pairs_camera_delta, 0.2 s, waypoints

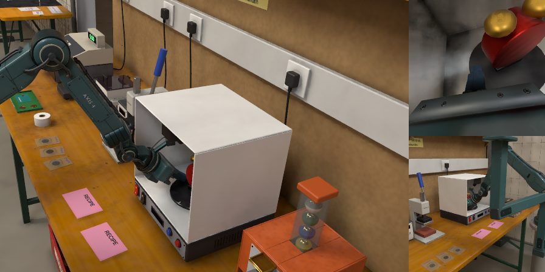R -65 118 1242, 62 38 68, 52 44 -73, 0. Camera 798, 8 -88 -48

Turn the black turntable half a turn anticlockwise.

position x=-9 y=+7 z=-9 rotation rx=-0.3 ry=-0.2 rz=+0.4
